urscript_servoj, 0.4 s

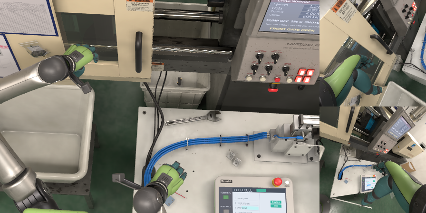R joints 142 24 -82 91 112 -90 50, 391 0 1451, 0 0 -100, 90 44 0, 96, tips 15 -12 123, 21 106 124, 4 106 125, -13 107 122, -28 104 102. L joints 13 127 27 96 105 -90 37, 390 444 1444, 5 11 -99, -92 -38 -9, 75, tips 15 -2 124, 21 -91 126, 4 -92 125, -12 -92 122, -28 -96 106. Camera 133 -296 2916, 24 32 -92, 84 -54 4
servoj([2.4823, 0.4244, -1.4330, 1.5861, 1.9616, -1.5765, 0.8642]) # right
rq_move(0) # right
set_thumb([0.015, -0.012, 0.123]) # right
set_index([0.021, 0.106, 0.124]) # right
set_middle([0.004, 0.106, 0.125]) # right
set_ring([-0.013, 0.107, 0.122]) # right
set_little([-0.028, 0.104, 0.102]) # right
servoj([0.2310, 2.2102, 0.4747, 1.6836, 1.8344, -1.5783, 0.6395]) # left
rq_move(57) # left
set_thumb([0.015, -0.002, 0.124]) # left
set_index([0.021, -0.091, 0.126]) # left
set_middle([0.004, -0.092, 0.125]) # left
set_ring([-0.012, -0.092, 0.122]) # left
set_little([-0.028, -0.096, 0.106]) # left

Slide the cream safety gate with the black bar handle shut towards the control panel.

servoj([0.3374, 2.1191, 0.4353, 1.9018, 1.6259, -1.4851, 0.5511]) # left
rq_move(141) # left
set_thumb([0.016, -0.028, 0.122]) # left
set_index([0.021, -0.076, 0.125]) # left
set_middle([0.004, -0.080, 0.124]) # left
set_ring([-0.012, -0.080, 0.122]) # left
set_little([-0.027, -0.082, 0.109]) # left
